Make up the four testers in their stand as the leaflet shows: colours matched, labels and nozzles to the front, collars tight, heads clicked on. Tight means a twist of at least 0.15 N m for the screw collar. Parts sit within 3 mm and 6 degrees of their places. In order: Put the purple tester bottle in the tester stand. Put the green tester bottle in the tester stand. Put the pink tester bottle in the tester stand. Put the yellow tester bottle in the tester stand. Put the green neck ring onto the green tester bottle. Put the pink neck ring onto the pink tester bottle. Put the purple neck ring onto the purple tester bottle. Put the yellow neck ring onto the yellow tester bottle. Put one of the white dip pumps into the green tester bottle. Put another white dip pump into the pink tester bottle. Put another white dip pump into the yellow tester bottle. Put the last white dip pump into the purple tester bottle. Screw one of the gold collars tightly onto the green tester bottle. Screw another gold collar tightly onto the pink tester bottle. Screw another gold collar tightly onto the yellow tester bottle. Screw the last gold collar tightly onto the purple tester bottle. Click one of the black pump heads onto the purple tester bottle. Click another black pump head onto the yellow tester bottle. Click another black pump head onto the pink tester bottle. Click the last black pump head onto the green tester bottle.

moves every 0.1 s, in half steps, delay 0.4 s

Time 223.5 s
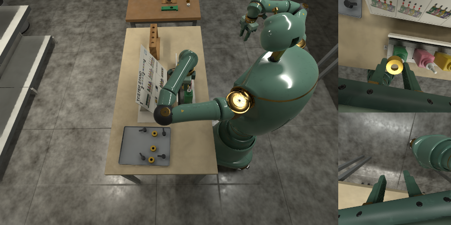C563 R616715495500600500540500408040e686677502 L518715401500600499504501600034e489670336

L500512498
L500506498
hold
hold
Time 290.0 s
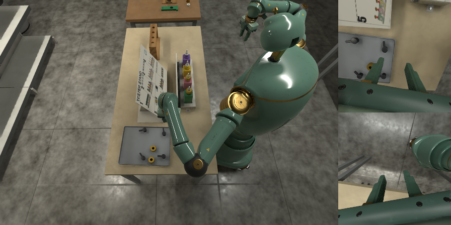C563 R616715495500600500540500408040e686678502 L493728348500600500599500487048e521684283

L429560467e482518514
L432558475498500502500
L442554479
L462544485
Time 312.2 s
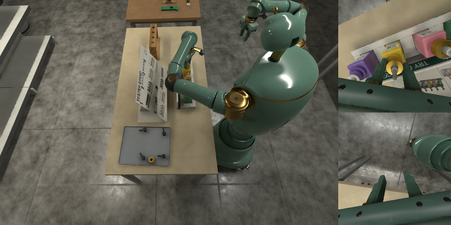C563 R616715495500600500540500408040e686677502 L522734455500600500436500423035e500688387

L500502500500588500500
L500502500500566500500
L500500500500542500500
L500500500500520500500
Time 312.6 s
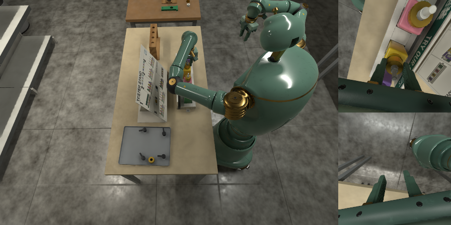C563 R616715495500600500540500408040e686677502 L522734456500600500400500490035e502695388

hold
hold
L500500498502500502515
L500500498502500502512
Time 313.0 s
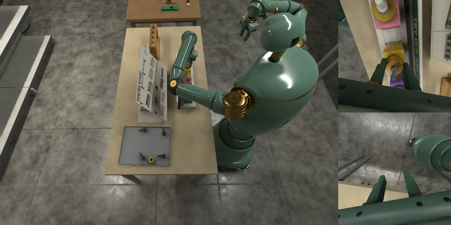C563 R616715495500600500540500408040e686677502 L522734456501600500409501541035e503699389

L500500500500500500500
hold
L502500500500498500500
L502500500500486500500
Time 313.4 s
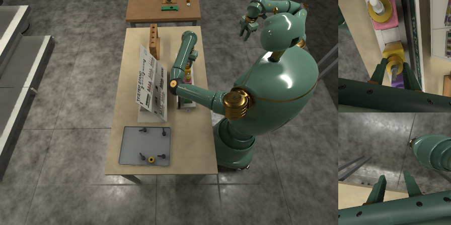C563 R616715495500600500540500408040e686677502 L522734456500600500410500543047e503699389

L502498500500470500500
L500498498500444500500e494488498
L500498498500420500500
L498498498500406500500
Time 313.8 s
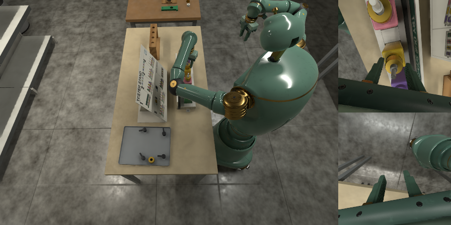C563 R616715495500600500540500408040e686677502 L522735456500600500410500543047e504699389

L498498498500400500500
L500498498500398500500
L502498498500400500500e494476498
L502498498500400500500
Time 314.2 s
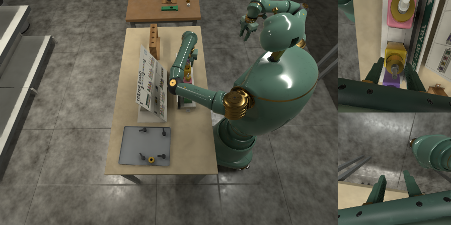C563 R616715495500600500540500408040e686677502 L523735456500600500400500503047e502696388

L502498500500398500500
L500498500500398500500
L500498500500398500500
L500500500500398500500
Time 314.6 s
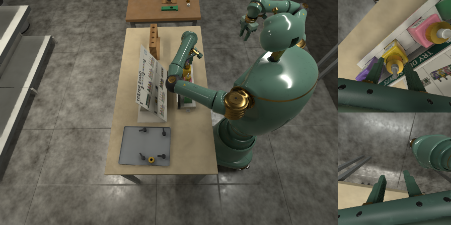C563 R616715495500600500540500408040e686677502 L522734455500600500426500433047e500690387

L500500500500398500500
L500498500500400500500
L502498500500400500500
L502498498500398500500
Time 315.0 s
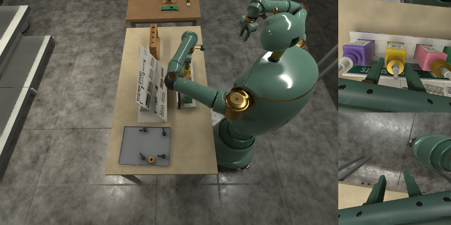C563 R616715495500600500540500408040e686677502 L523734455500600500495500400047e499683387

L502498498500398500500
L500498498500398500500
L500500498500398498500
L500500500500400498500
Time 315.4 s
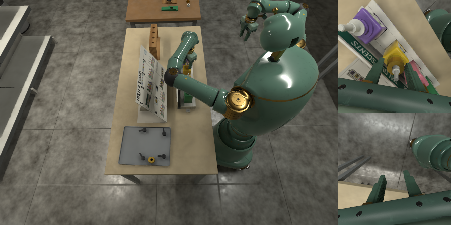C563 R616715495500600500540500408040e686677502 L523734456500600500567500425047e499676387

L500498500500400500500
L500498498500398500500
L500498496500398500500
L500498498500400500500
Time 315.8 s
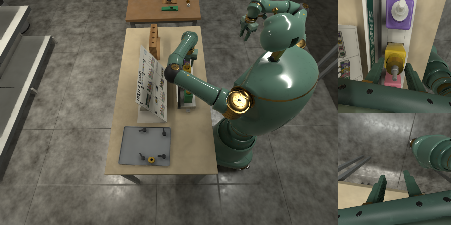C563 R616715495500600500540500408040e686677502 L523735456500600500600500494047e500670388

L500498500500400500500
L500498500500402500500
L500498500500410500500
L502498500500436500500
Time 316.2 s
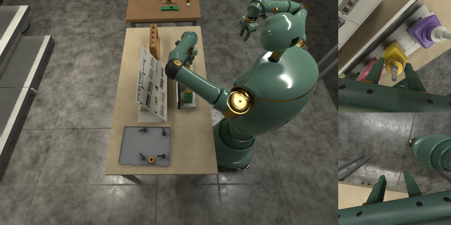C563 R616715495500600500540500408040e686677502 L523735456500600500575500566047e501663388

L502498500500460500500
L500498498500480500500
hold
hold
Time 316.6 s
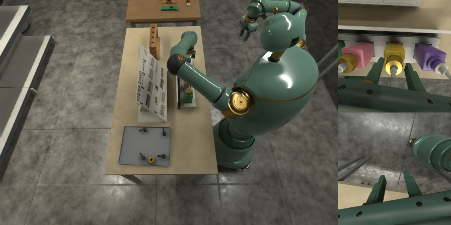C563 R616715495500600500540500408040e686677502 L523735456500600500511500599047e504656390

L500500500500500500495
hold
L500500500500500500495
L502498498500502500495
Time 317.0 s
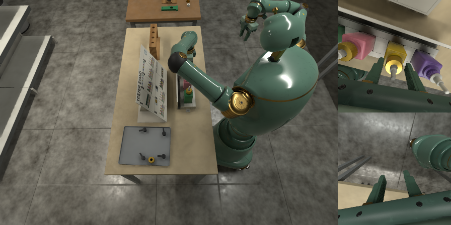C563 R616715495500600500540500408040e686677502 L523734456500600500492500600047e505655390

L502498498500502500495
L500498500502500500495
L500500500502500500495
hold
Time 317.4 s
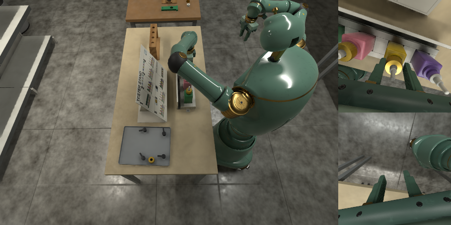C563 R616715495500600500540500408040e686677502 L522734456500600500492500600040e505655390

L500498500500500500495
hold
hold
hold
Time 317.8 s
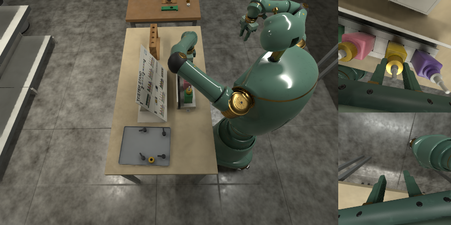C563 R616715495500600500540500408040e686677502 L523734456501600500493500600035e505655390

L500500500500510502500
L502498500500526502500
L502498500500548500500
L500498498500566500500
L500500498502576498500
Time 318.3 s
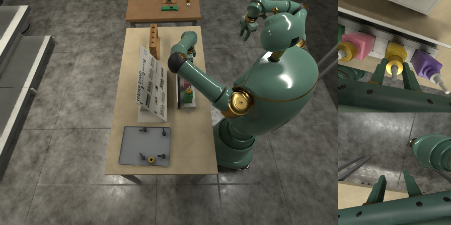C563 R616715495500600500540500408040e686677502 L523734456501600500492500600034e505655390

L500500500502582500500
L502500500500584500500
L500500500500584500500
L500502500500584500500
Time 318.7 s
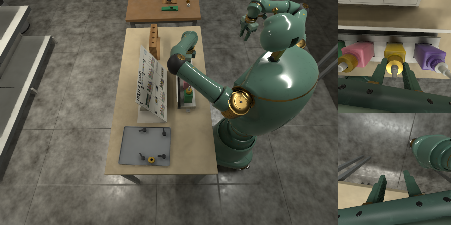C563 R616715495500600500540500408040e686677502 L523734456500600499526501596034e503658389

L500500500502584500500
L500500500502584500500
L502500500500586500500
L500500500500586502500
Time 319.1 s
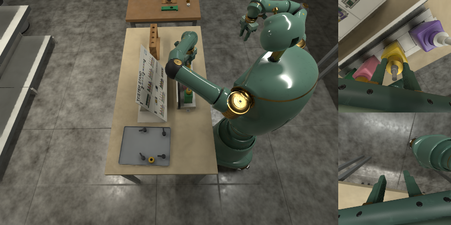C563 R616715495500600500540500408040e686677502 L523734456500600499579500562034e501664388

L500500500502584502500
L500500500502584500500
L500500500500584500500
L500500500502584502500
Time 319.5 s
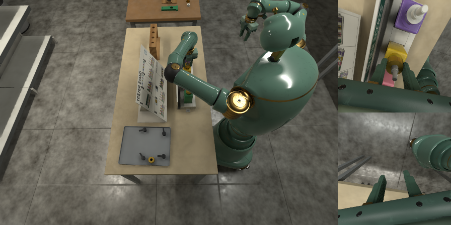C563 R616715495500600500540500408040e686677502 L523735456501600499600499501034e500670388

L500500500502586502500
L500500500502584500500
L500500500500576500500
L498500500500558502500
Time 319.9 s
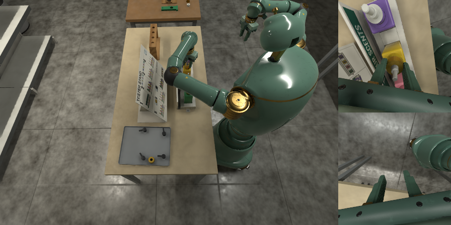C563 R616715495500600500540500408040e686677502 L523735455501600499581499441034e499675387

L500500500502536502500
L500500500502518500500
hold
hold
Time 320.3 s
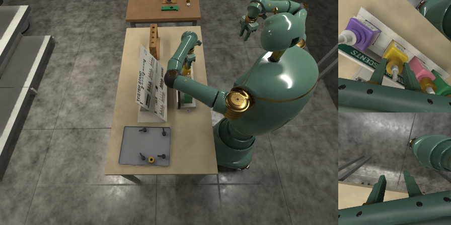C563 R616715495500600500540500408040e686677502 L523735455501600499533499406036e499680387

hold
hold
L500500500500498502500
L500500500500496502500
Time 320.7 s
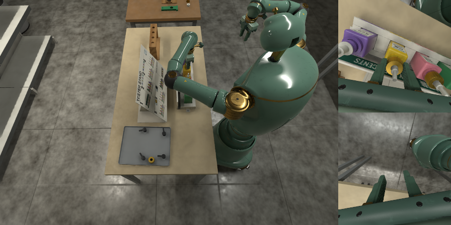C563 R616715495500600500540500408040e686677502 L523735455500600500517500401035e499682387

L500500498500496500514
L500500498500498500513
hold
hold
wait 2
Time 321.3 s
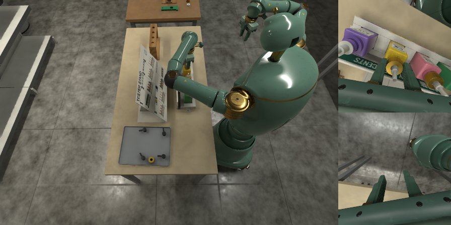C563 R616715495500600500540500408040e686677502 L523735455500600500519500402047e499681387

L500486500
L500468500
L500442500
L498424498500498500500
L496428488500490500500
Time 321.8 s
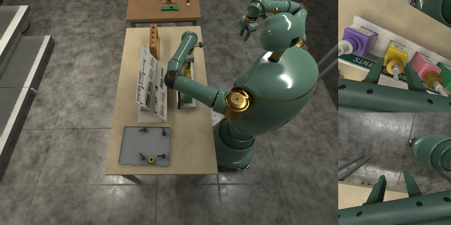C563 R616715495500600500540500408040e686677502 L523734455500600500519500402048e499681387

L494442476500480500500
L491466464500472500500
L489490458500468500500
L487500456500466500500
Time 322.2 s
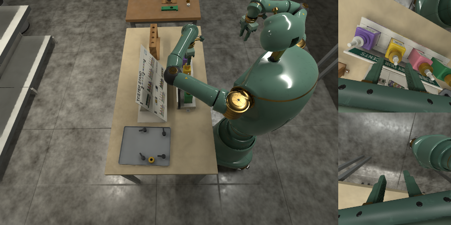C563 R616715495500600500540500408040e686677502 L522721455500600500521500402048e499674387

L487500456500464498500
L487500454498464498500
L487498454498466500500
L485496452500466500500
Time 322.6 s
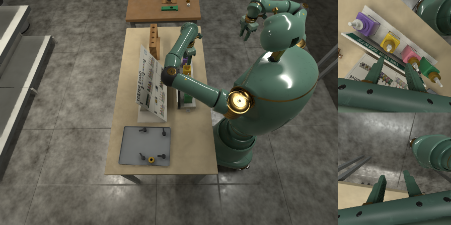C563 R616715495500600500540500408040e686677502 L520716447499600500542501409048e496666380

L485498452500464500500
L487500452498466500500
L487504454498466498500
L487502456498466500500
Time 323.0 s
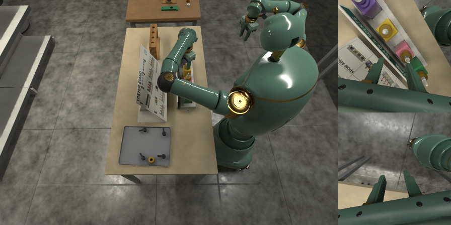C563 R616715495500600500540500408040e686677502 L517715437500600500565500424048e493664370

L489500454498466500500
L489500456500464500500
L485502456500464500500
L485502456500466500500
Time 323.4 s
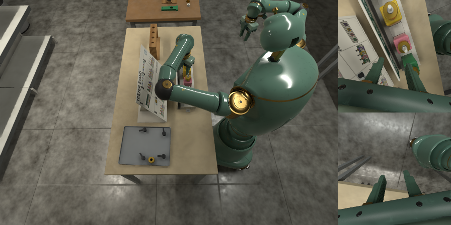C563 R616715495500600500540500408040e686677502 L514716427500600500583500444048e490662359

L487500456500466500500
L487498454498466500500
L487496454498466500500
L487496456500466500500
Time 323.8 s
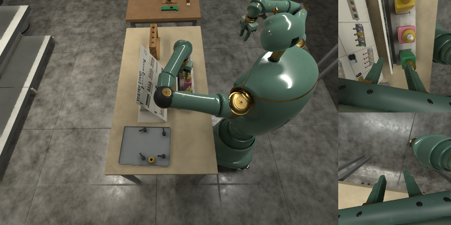C563 R616715495500600500540500408040e686677502 L511716417500600500595500468048e490660349

L487500454500464500500
L487500452498464500500
L487500452498466498500
L487500452500466500500
